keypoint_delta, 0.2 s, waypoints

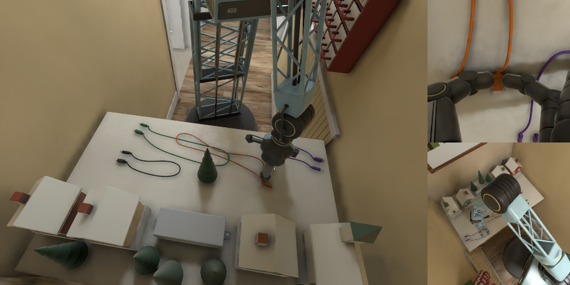R 213 668 333, 0 100 1, 38 -1 93, 10, tips 0 -18 158, 30 117 163, 0 15 159, -30 116 164. Base. Camera 676, 2 84 54, 100 -2 0

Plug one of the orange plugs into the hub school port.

R500501500503500507495500488t500512494i500494505m500483491r500492505 B500500500
